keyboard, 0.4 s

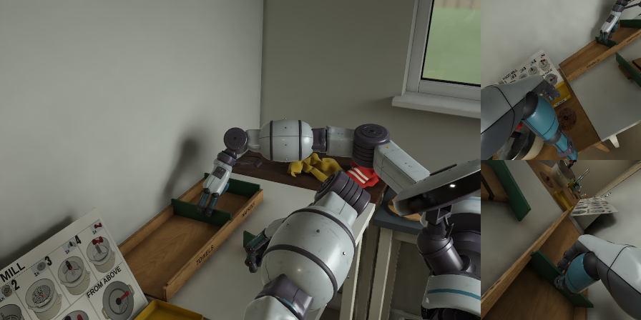R -96 900 1607, -30 95 13, -39 0 -92, 2, tips 22 46 153, 31 68 154, 6 68 154. L 112 714 1002, 0 100 0, 90 0 -43, 119, tips 21 14 152, 30 -130 154, 6 -130 154. Base. Camera 1803, 1 41 91, 100 -1 0

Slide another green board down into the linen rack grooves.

R> r2 z2 thumb -3 -25 10 index 2 17 7 middle 0 11 5
